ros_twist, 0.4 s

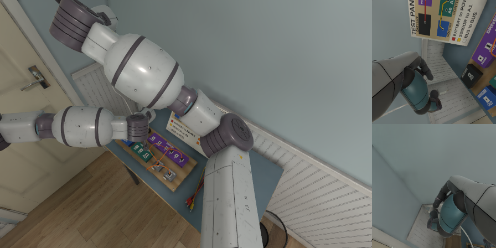R 766 290 639, 40 75 -53, 88 -47 0, 3, tips 26 40 134, 27 70 136, 9 56 78. L 733 198 239, 33 73 -60, -88 47 8, 18, tips 24 -32 134, 25 -85 135, 9 -54 93. Base. Camera 233 -125 910, 60 9 -80, 18 -98 3

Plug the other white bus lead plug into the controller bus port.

right_twist: {linear: {x: -0.003, y: -0.002, z: 0.002}, angular: {x: 0.00, y: 0.00, z: 0.00}}
right_gripper: {position: 0.000}
right_thumb: {thumb_x: 0.000, thumb_y: 0.000, thumb_z: 0.000}
right_index: {index_x: 0.000, index_y: 0.000, index_z: 0.000}
right_middle: {middle_x: 0.000, middle_y: 0.000, middle_z: 0.000}
left_twist: {linear: {x: 0.000, y: 0.000, z: 0.000}, angular: {x: 0.00, y: 0.00, z: 0.00}}
left_gripper: {position: 0.017}
left_thumb: {thumb_x: 0.000, thumb_y: 0.000, thumb_z: 0.000}
left_index: {index_x: 0.000, index_y: 0.000, index_z: 0.000}
left_middle: {middle_x: 0.000, middle_y: 0.000, middle_z: 0.000}
cmd_vel: {linear: {x: 0.000, y: 0.000}, angular: {z: 0.000}}
